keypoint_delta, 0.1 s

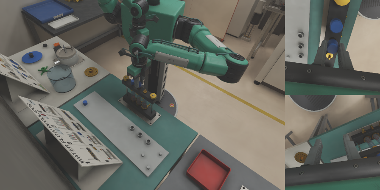R -9 575 843, 0 100 0, 56 0 -83, 44. L -4 627 624, 0 100 0, 67 0 74, 23. Camera 826, 2 75 66, 100 -2 0

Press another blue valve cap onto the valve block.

R500500500 L499511501486500483515500516
